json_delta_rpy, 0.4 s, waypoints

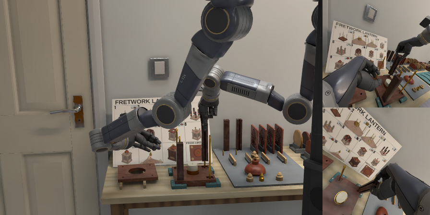R 488 -45 183, -1 -1 -100, 87 -50 -1, 9, tips 16 30 125, 16 62 126, 6 45 63, -10 43 56, -22 42 51. L 502 167 146, -36 -80 -49, -83 51 -22, 11, tips 15 -34 124, 21 -60 126, 4 -60 125, -12 -60 122, -28 -62 109. Base. Camera -661 887 581, 82 -53 -21, -54 -84 -3

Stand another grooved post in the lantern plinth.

{"right": {"position": {"x": -0.1, "y": 0.6, "z": -32.4}, "rotation": {"roll": 0.1, "pitch": -0.2, "yaw": 0.0}, "grip": 0.00, "thumb": {"thumb_x": 1.1, "thumb_y": 16.9, "thumb_z": -6.0}, "index": {"index_x": 2.0, "index_y": -16.1, "index_z": -6.0}, "middle": {"middle_x": 0.0, "middle_y": 0.0, "middle_z": -0.1}, "ring": {"ring_x": -0.4, "ring_y": -0.5, "ring_z": 0.5}, "little": {"little_x": 0.4, "little_y": 0.0, "little_z": 0.1}}, "left": {"position": {"x": 0.2, "y": -0.1, "z": 0.0}, "thumb": {"thumb_x": 0.1, "thumb_y": -0.1, "thumb_z": 0.0}, "index": {"index_x": 0.0, "index_y": 0.1, "index_z": 0.0}, "middle": {"middle_x": 0.0, "middle_y": 0.3, "middle_z": 0.5}, "ring": {"ring_x": 0.0, "ring_y": 0.1, "ring_z": 0.0}, "little": {"little_x": 0.1, "little_y": 0.0, "little_z": 0.0}}}
